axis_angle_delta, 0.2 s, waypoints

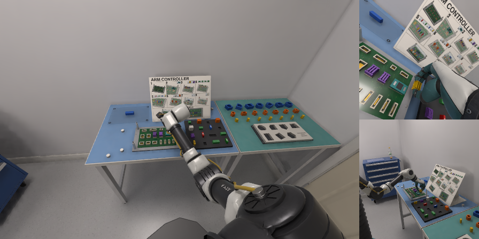R 579 -401 80, 1 -1 -100, 87 -50 1, 21, tips 14 28 124, 23 64 125, 6 64 125, -10 43 56, -22 42 51. Base. Head -36 40. Camera 87 -54 687, 58 -45 -68, -59 -81 3

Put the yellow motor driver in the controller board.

position: 1.7 3.5 0.1; gripper: 0.6; thumb: 0.4 2.9 -1.1; index: -0.2 -1.5 -0.5; middle: -0.1 -1.4 -0.6; ring: 0.0 0.0 0.0; little: 0.0 0.0 0.0
base: 0.0 0.0 0.0
